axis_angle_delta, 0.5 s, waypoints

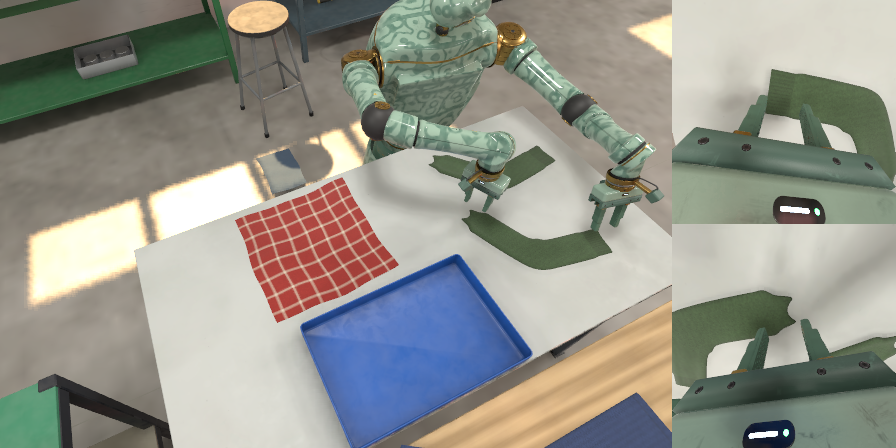R 586 -23 73, 2 2 -100, -82 -57 -3, 46. L 744 270 75, 33 -3 -94, -2 -100 2, 46. Base. Camera 1179 -546 992, -56 11 -82, 24 97 -4

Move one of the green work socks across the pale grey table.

right position: 0.7 -0.2 -0.2; rotation: -0.07 -0.24 -0.97 2.1
left position: 1.1 0.2 -0.1; rotation: 0.13 -0.98 0.13 1.2
base: 0.0 0.0 0.0
